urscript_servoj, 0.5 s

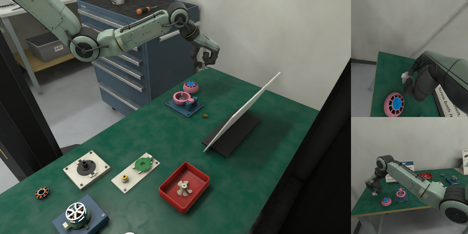R joints -16 28 83 5 -74 -7, 721 224 96, 1 0 -100, 91 40 1, 2, tips 22 40 128, 25 69 130, 8 54 76, -14 52 67. Torso joints 663. Base. Camera 711 -661 569, -9 75 -66, 99 13 1
servoj([-0.2829, 0.4882, 1.4541, 0.0831, -1.2889, -0.1297])
rq_move(251)
set_thumb([0.022, 0.040, 0.128])
set_index([0.025, 0.069, 0.130])
set_middle([0.008, 0.054, 0.076])
set_ring([-0.014, 0.052, 0.067])
set_torso([0.663])
set_base([0.000, 0.000, 0.0000])

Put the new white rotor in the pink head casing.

servoj([-0.0680, 0.3464, 1.6845, 0.2815, -1.4460, -0.4313])
rq_move(255)
set_thumb([0.023, 0.046, 0.126])
set_index([0.025, 0.064, 0.128])
set_middle([0.008, 0.053, 0.076])
set_base([0.000, 0.000, 0.0005])
